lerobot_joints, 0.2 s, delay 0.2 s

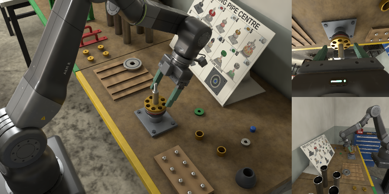R joints -10 46 75 5 89 8, 505 30 109, -50 0 -87, 0 -100 0, 84. Torso joints 480. Base. Camera 114 -599 809, 34 64 -69, 87 -48 -2
{"j1.pos": -9.7, "j2.pos": 45.6, "j3.pos": 75.4, "j4.pos": 5.0, "j5.pos": 88.6, "j6.pos": 8.2, "grip.pos": 77, "t1.pos": 480.0, "forward.pos": 0.0, "left.pos": 0.0, "turn_left.pos": 0.0}

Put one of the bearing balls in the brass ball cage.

{"j1.pos": -5.7, "j2.pos": 45.9, "j3.pos": 70.9, "j4.pos": 4.0, "j5.pos": 90.5, "j6.pos": 7.9, "grip.pos": 83, "t1.pos": 480.0, "forward.pos": -0.1, "left.pos": 0.1, "turn_left.pos": 0.0}
